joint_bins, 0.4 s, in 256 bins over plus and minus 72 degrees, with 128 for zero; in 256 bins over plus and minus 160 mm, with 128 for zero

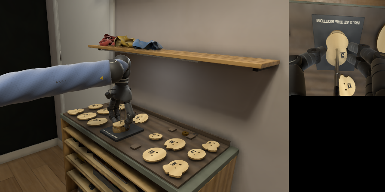R joints 33 6 20 66 -35 -100 -61, 901 -436 62, 2 0 -100, 26 96 1, 48, tips 0 -36 177, 15 34 178, -15 34 178. Torso joints 946. Base. Camera 198 -949 441, 83 47 -28, 50 -86 4

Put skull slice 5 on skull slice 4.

128 128 128 128 128 128 128 112 128 120 128 128 136 128 128 136 128 128 128 128 128
